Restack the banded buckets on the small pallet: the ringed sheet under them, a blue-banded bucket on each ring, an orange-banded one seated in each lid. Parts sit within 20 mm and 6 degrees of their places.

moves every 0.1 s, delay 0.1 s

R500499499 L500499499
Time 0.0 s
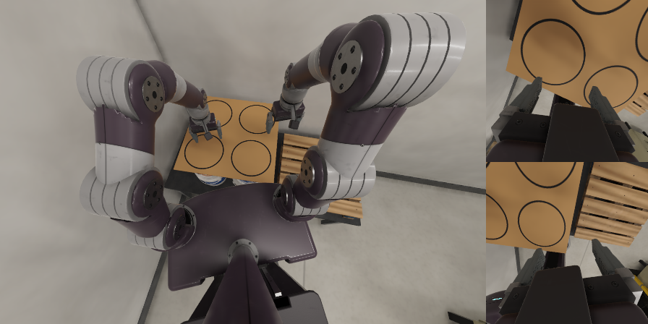C566 R537639343500600500598500519094e539536291 L461660345500600500598500519094e454551299

B497502497
B490507491
B480513482
L498498495 B470520473
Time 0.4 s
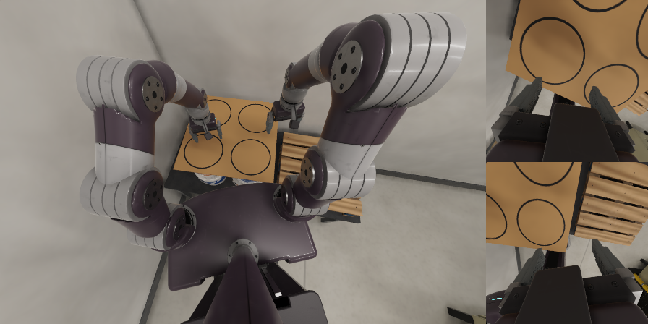C567 R537639342500600499598500519094e538536290 L461660344500600499598500519094e454551298

B461526465
B455531459
R498499498 B450535454
B447537451
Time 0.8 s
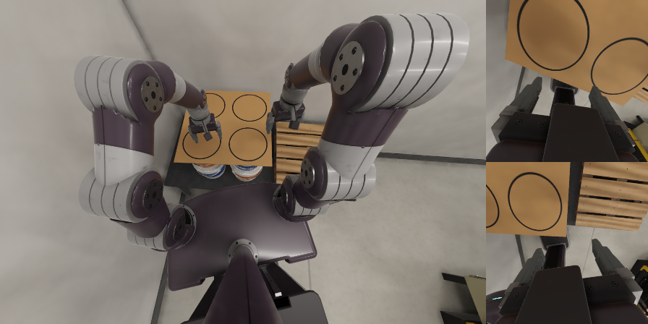C566 R537639343500600500598500519094e539535294 L461659345500600500598500519094e454551300

B445538449
B446538450
B449535453
B454532458
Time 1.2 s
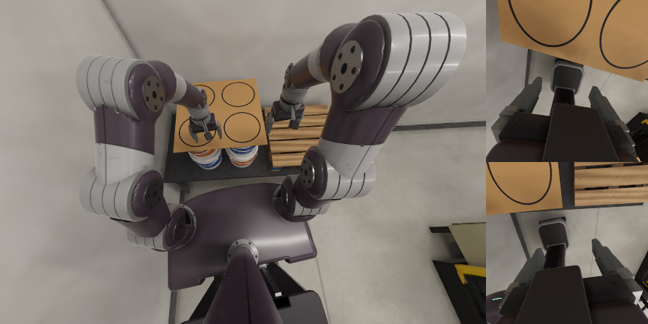C566 R537639343500600500598500519094e539536296 L461659346500600500598500519094e454551302

B461527464
B469521472
B477515479
B488508489
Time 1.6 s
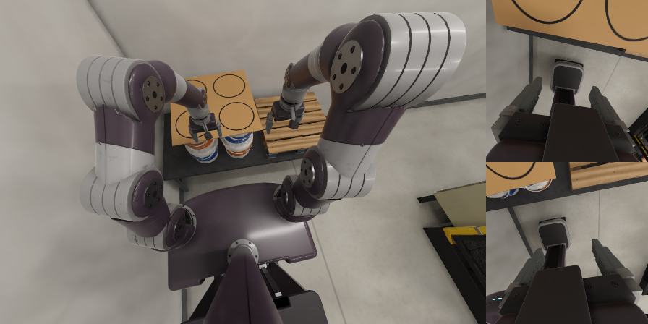C566 R537638344500600500598500519094e540536294 L461659346500600500598500519094e455551301

hold
hold
hold
hold
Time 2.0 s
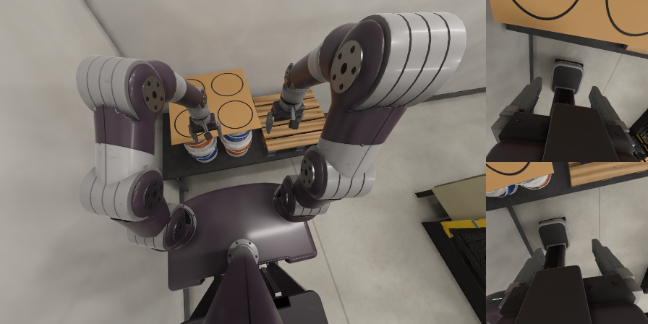C566 R537639343500600500598500519094e539536291 L461660345500600500598500519094e454551298

hold
hold
hold
hold
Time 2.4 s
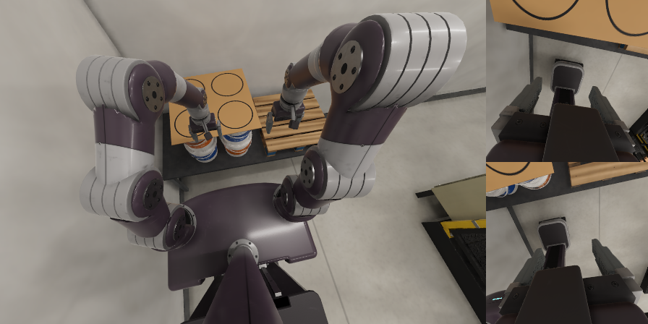C566 R537639343500600500598500519094e539536291 L461659345500600500598500519094e454551299

R490503505504504501500 L495493506506496499500
R479507510508508502500 L489487513512491498500
R471509513510510503500 L487484515515489497500
R468509515511510504500 L488485515515489497500
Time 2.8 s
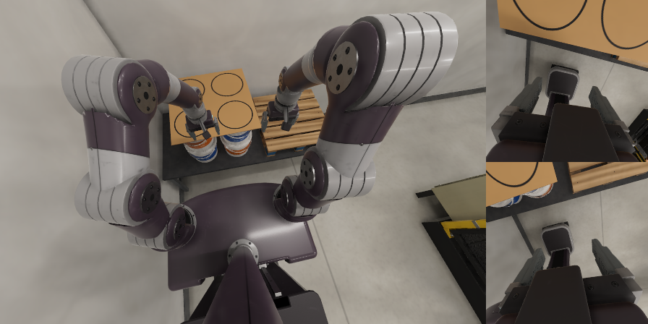C566 R531641346499600507599500512094e538536292 L458656349501599511596496527094e452549296

R468510515511511505500 L489486515515489497500
R470511515512511507500 L490486514515489497500
R472509515512510508500 L491486511514489497500
R473507515511509509500 L492486511514489496500
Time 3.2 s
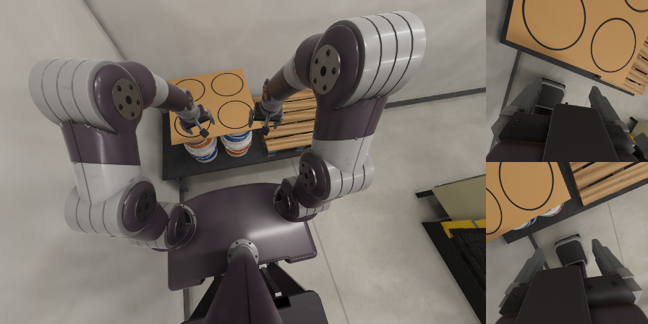C566 R519646353494597523600507497094e534538295 L454651356503595532590484540094e450546290

R473506514511509510500 L493486511515489496500
R474506513511509510494 L493486510515490495500
R476506512511509510500 L493485510515490495500
R477504513511509511489 L492485510515490495500
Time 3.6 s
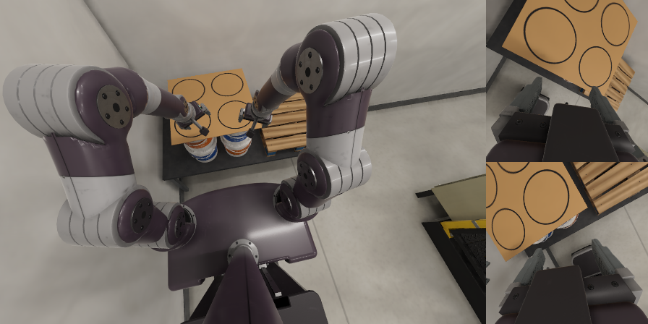C566 R508649360486591539597521486088e531540299 L451645361502585552581468549094e448544285

R478503512511508511500 L492483511515491495500e498498493
R478501511511507512496 L492482511516492494500e497497495
R479500511510506513500 L491480511516492494500
R481499511509506513495 L490478511516492494500
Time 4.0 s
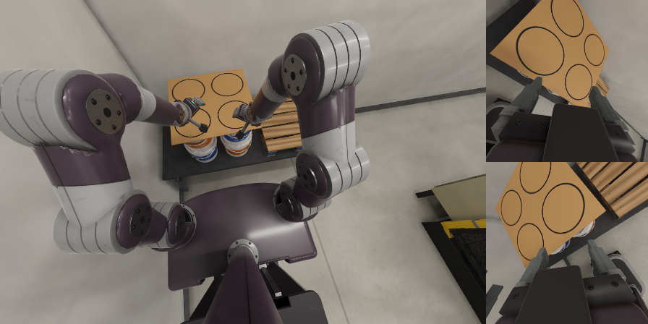C566 R499651366477581554590539479079e527543302 L448638366501571570571450550094e447543282

R482498511509506513500 L490476511516492494500
R483497511510507513495 L489473511516493494500
R484496511510507513500 L487470513517493495500
R485495511509506513494 L485469514517493495500
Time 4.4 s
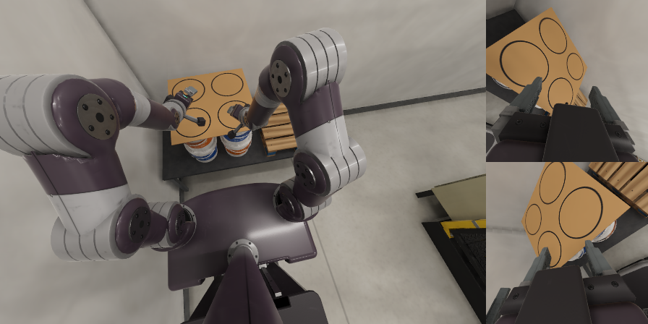C566 R492650371470568566579557477069e523547306 L443627371498553585561433544094e446543279

R485494512509506513500 L484467513516493495500
R485494512509507512493 L483464512517493495500
R482493510509508512500 L482461509517493495500e497497497
R481492506508509512489 L480459506517494495500e497495496
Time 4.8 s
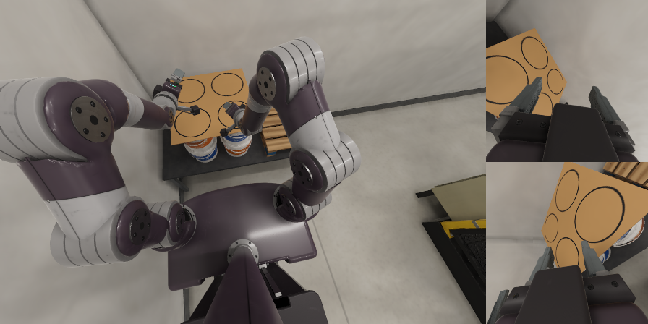C566 R485648376466553577565573478056e519552309 L436613377492532594551420531094e445542277

R480490500507510512500 L479457504517494494500e497496494
R481489493506510512500 L478456502516493493500e497496492
R483486487506509512500 L478454499516493492500
R487483482506508513500 L479453495516494492500
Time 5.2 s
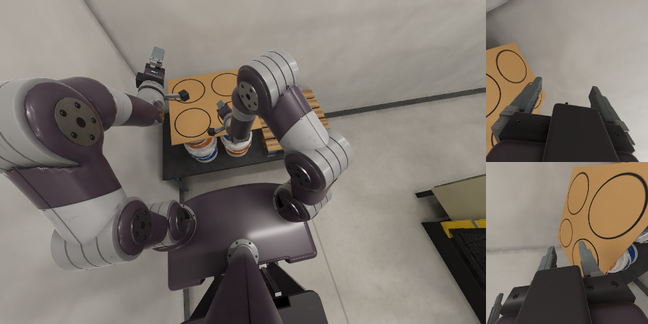C566 R477645376470540587547585478045e511556308 L427595379485510598540410515094e444541274

R491482478507507513500 L480454491516495491500
R495480477508507513500 L481454489516495491500
R498479476508506513500 L482454486515495490500
R500478476509505513500 L483455484515496490500
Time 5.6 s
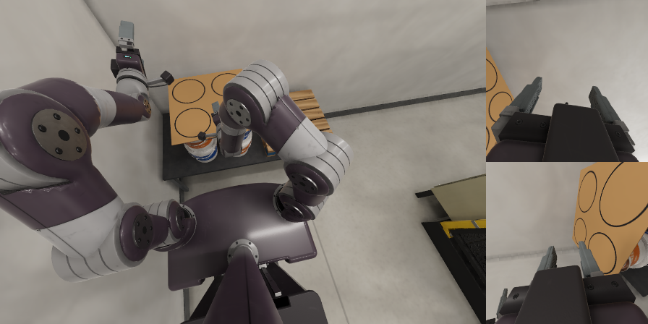C566 R473637367473525593528594482045e505556301 L418576376478490597527404496094e444539268

R502479476510503512500 L486460483514497491500
R502480479509502510500 L489466484512498492500
R502488487505501506500 L493479490507499495500
R501495496
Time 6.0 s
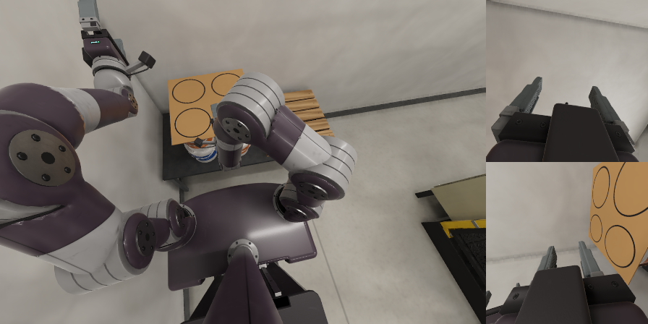C566 R473628358474510596512599493045e503556294 L412560369472476593514403479094e445537261

L501499500
Le497491508
Le497491508
hold
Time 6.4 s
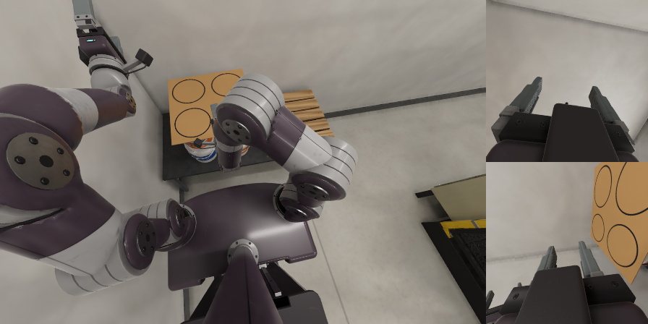C566 R473628358474509596511599494045e503556293 L412560369472476593514403479094e446537259

hold
R501499498 L502499498
hold
hold
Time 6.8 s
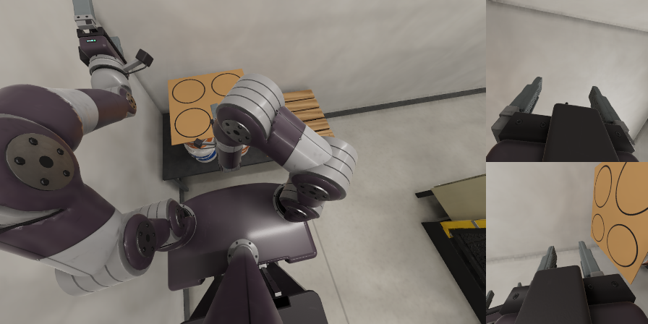C566 R473628357474509596511599494045e503556293 L412560369472476593514403479094e446537259

Le497491508
Le497491508
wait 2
R501500500 L501500499
R501504500e499505500 L501503499e500505501
R501509499e499510500 L501509500e500510501
R501514499e500515499 L501514500e500516500
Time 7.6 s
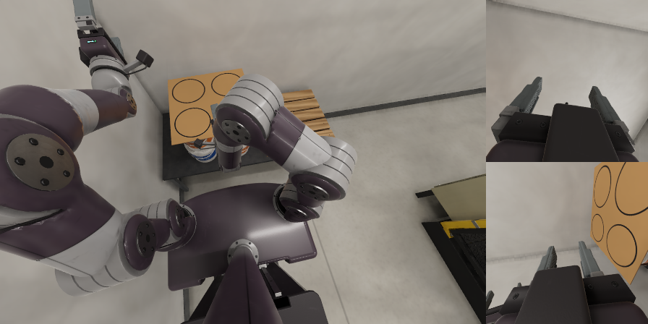C566 R473628358474509596511599494045e502556293 L412560369472476593514403479094e446536260

R501518500e500519499 L501518499e500519500
R501522500e499524501 L501522499e500521501
R501525499e496526502 L501525499e499522504
R501524499e497525501 L501524500e499522503
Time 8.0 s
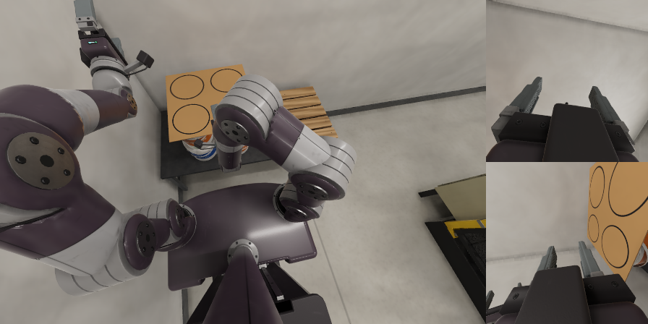C566 R473629358474509596511599494045e502556294 L412561369472476593514403479094e446536260

R500522500e499523500 L501521500e500522501
R501521500e500522500 L501520499e500522500
R501520499e500522500 L501520499e500522500
R501520499e500522499 L501520499e500522500
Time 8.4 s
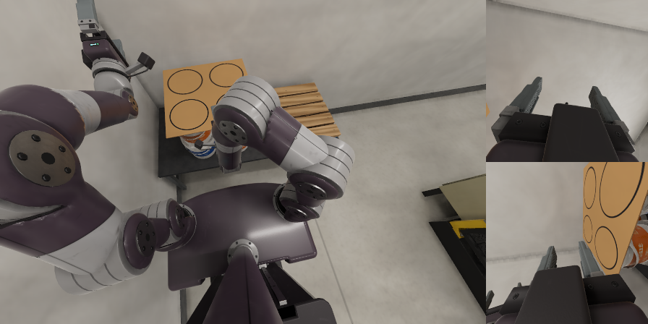C566 R473630358474509596511599494045e501557294 L412562369472476593514403479094e445536260

R501522499e500523500 L501521499e500522500
R501521500e500522499 L501520499e500522500
R501519500e500521500 L501520499e500521500
R501519499e500521499 L501519499e500521500
